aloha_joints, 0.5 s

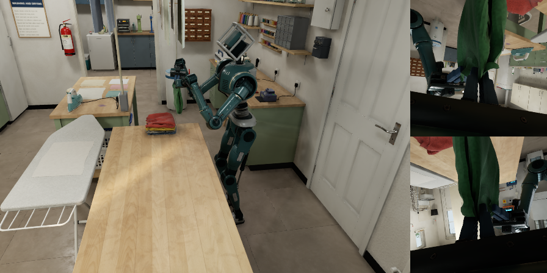R joints 45 8 -8 113 71 -101 157, 462 -41 1224, 23 85 -47, -97 24 -6, 6. L joints 45 24 -14 118 78 -88 164, 459 69 1226, 31 -83 -47, 95 32 6, 5. Torso joints 486. Base. Camera 622 1898 1790, -17 -87 -46, -98 18 2
[0.792, 0.424, -0.246, 2.052, 1.367, -1.533, 2.862, 0.05, 0.781, 0.140, -0.135, 1.979, 1.231, -1.757, 2.745, 0.05, 0.486, 0.000, 0.000, 0.000]

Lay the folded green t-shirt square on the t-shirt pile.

[0.756, 0.419, -0.253, 2.031, 1.360, -1.512, 2.825, 0.00, 0.738, 0.147, -0.135, 1.984, 1.211, -1.735, 2.727, 0.00, 0.486, 0.000, 0.000, 0.000]
